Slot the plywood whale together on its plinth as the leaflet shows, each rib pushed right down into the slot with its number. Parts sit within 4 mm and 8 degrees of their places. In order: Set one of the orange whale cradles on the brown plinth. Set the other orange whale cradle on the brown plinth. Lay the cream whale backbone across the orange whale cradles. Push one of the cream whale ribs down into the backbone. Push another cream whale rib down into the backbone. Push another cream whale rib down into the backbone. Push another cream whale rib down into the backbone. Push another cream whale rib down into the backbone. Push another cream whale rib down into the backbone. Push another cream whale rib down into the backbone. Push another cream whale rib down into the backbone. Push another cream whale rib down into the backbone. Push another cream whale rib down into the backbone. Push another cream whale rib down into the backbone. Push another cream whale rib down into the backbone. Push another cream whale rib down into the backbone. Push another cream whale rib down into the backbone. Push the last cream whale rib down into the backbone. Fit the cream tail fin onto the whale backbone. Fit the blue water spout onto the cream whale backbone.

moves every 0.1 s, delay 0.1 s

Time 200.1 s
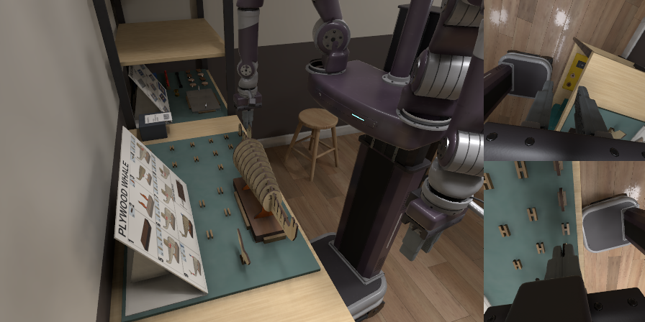C537 R503646502500600500593500537004e513519501 L582623340499600500410500456032e594504370

R504466459500482499500
R505465458499481499500
R506465458499481499500
R505466458499481499500
R504466458499481499500
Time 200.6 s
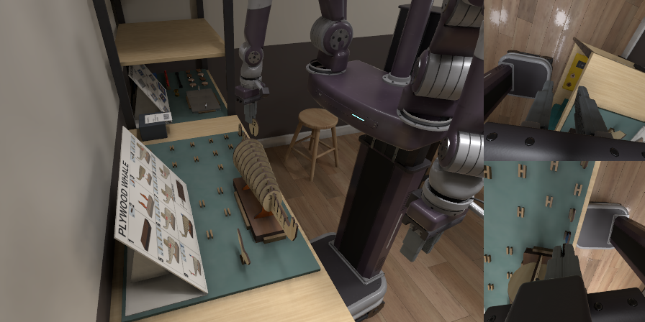C537 R505628480499600501576500565004e527505486 L583623340499600500410500456032e594504370

R504467458499482499500
R504468456499482499500
R505477454499481499500
R507487452499481499500
R508496449498481499500
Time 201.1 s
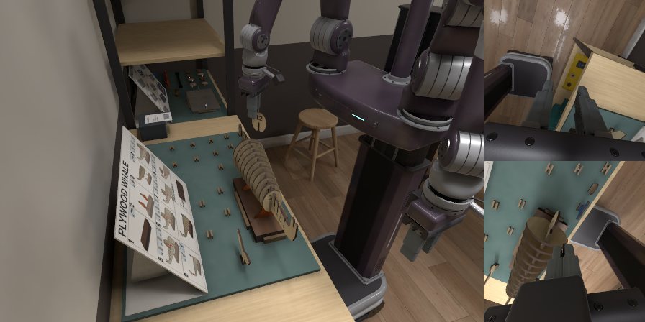C537 R507612457500600501550499587004e539497477 L583623340499600500410500456032e594504370

R508501450498482499500
R506501457499485500500
R504500465499488500500
R504500466498488500500
R505501461499486500500
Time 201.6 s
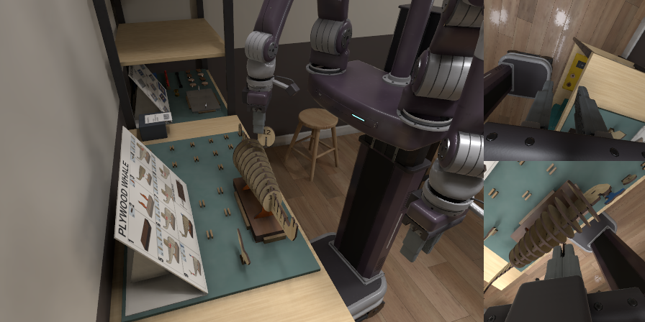C537 R511612433500600501523499597004e540500465 L582623340499600500410500456032e594504370

R506504453499484500500
R506506448499482499500
R507507446499481499500
R507506448498482500500
R507506454498483500500
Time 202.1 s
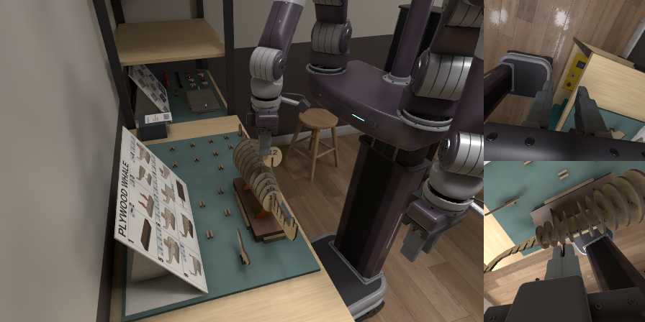C537 R513614408501600501493499600004e539509450 L583623340499600500410500456032e594504370

R506508462499486500500
R503511476499491500500
R500513488
R500509496
hold
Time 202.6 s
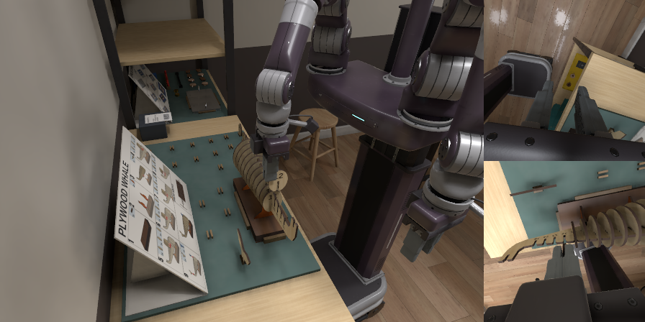C537 R515620390500600501473499596004e539519439 L583623340499600500410499456032e594504370

hold
hold
hold
hold
R500499502
hold
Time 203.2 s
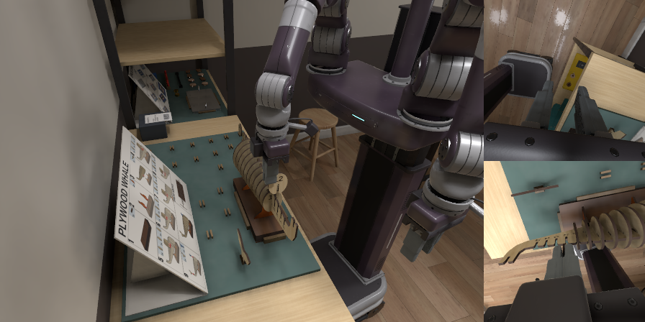C537 R515620390500600500473500596004e539520439 L583623340499600501410500456032e594504370

R500499502
hold
hold
R500506501500499500509
R500513502
R500516502
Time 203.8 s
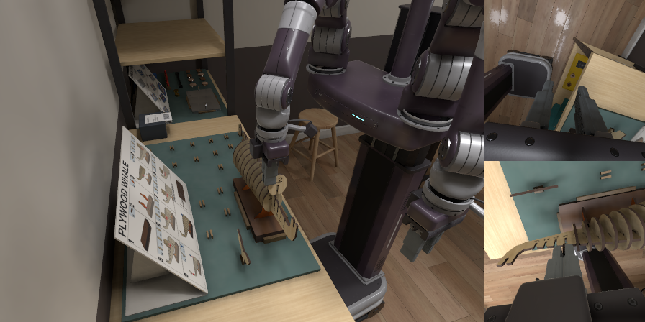C537 R515622390501600501472500596004e539521439 L583623340499600501410499456032e594504370

R500516501499500500509
R500519501
R500523501
R501525501
R501523501
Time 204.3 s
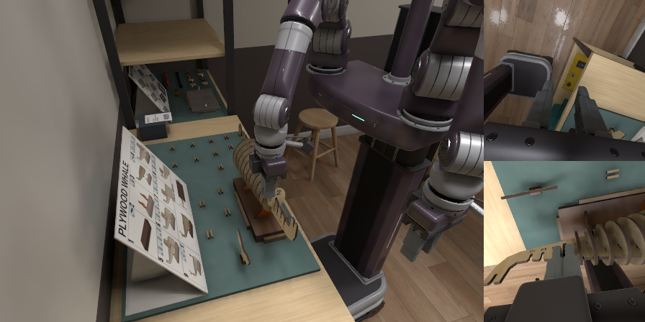C537 R515633390501600500472500596005e537527436 L583623340499600500410499456032e594504370

R501518502
R501512502
R500505502
R500501502
hold
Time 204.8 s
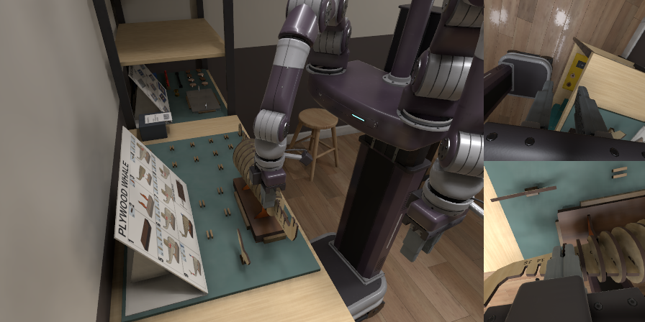C537 R515641390501600500472500596005e536533434 L583623340499600501410500456032e594504370

R501499501
hold
hold
hold
R500499502500500501514
R500499501500500501507
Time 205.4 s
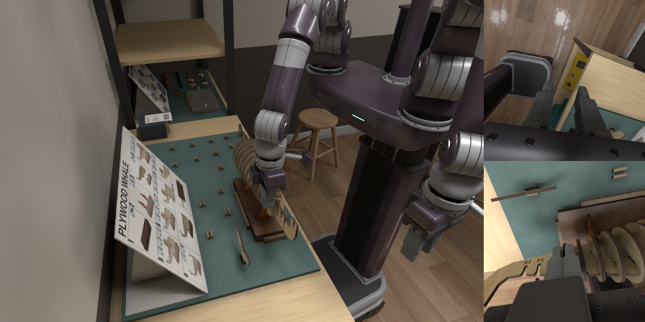C537 R515641390501600500472500596005e536533434 L583623340499600501410500456032e594504370

R501499501
hold
R500496501
R500489501
R500482501
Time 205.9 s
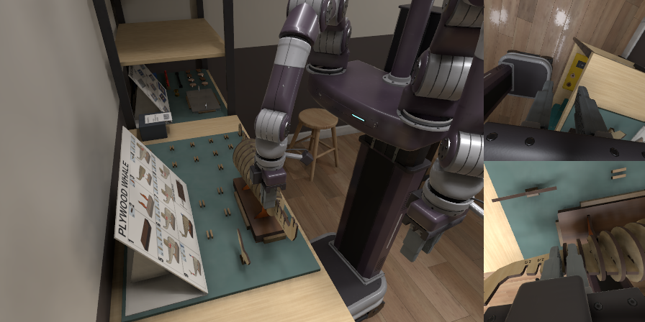C537 R515640390500600500472500596012e537533434 L583623340499600501410500456032e594504370

R501476501
R500474505500503499504
R498475512500507499500
R496481525500511500500
R494488540500514500500
